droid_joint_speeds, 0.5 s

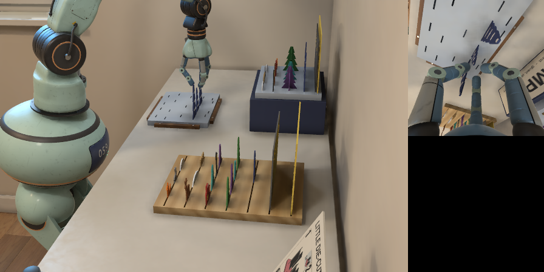R joints -43 22 116 -8 38 49, 306 296 120, 0 0 -100, 100 0 0, 21, tips 0 -20 146, 15 9 146, -15 10 146. Torso joints 282. Base. Camera 629 -1349 712, -17 89 -43, 98 17 -3

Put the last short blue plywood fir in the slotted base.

[0.42, -0.06, -0.13, 0.08, 0.16, -0.49, 0.84, 0.000, 0.000, 0.000, 0.003, 0.000, 0.001, 0.000, 0.000, 0.000, 0.000, 0.000, 0.000, 0.000]
